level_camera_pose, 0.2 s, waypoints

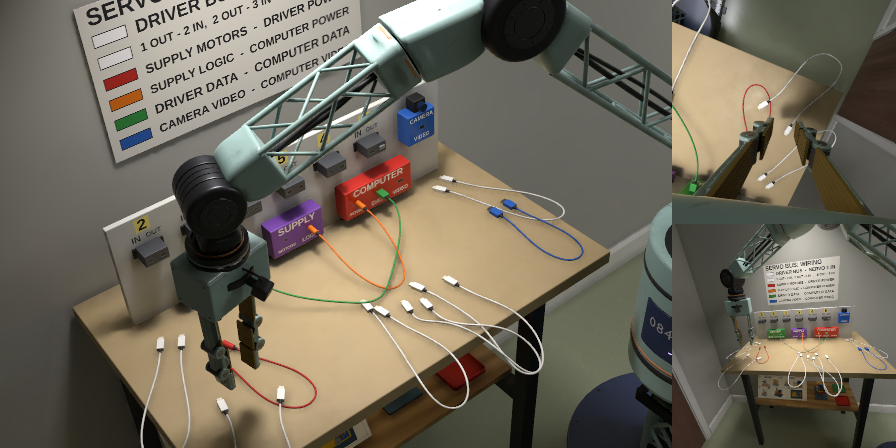R -238 1078 977, -4 100 2, -65 -1 -76, 42. Base. Camera 1198, -5 64 77, 100 8 0
R441770494496600502435499424042 B500500500

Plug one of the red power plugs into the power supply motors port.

R437770508496600504438500421042
